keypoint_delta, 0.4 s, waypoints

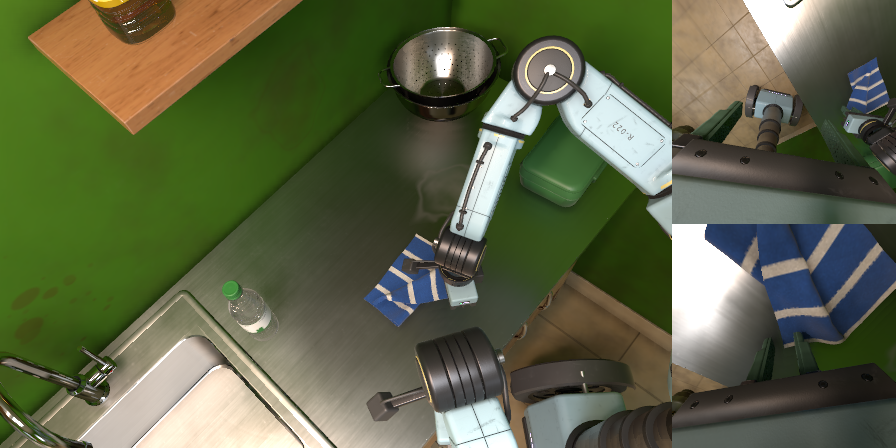R 82 981 386, -1 100 4, -12 -4 99, 28. L 38 724 124, 0 100 0, -1 0 100, 110. Camera 1910, -14 86 50, 99 16 0

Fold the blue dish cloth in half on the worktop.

R500506500 L500500500
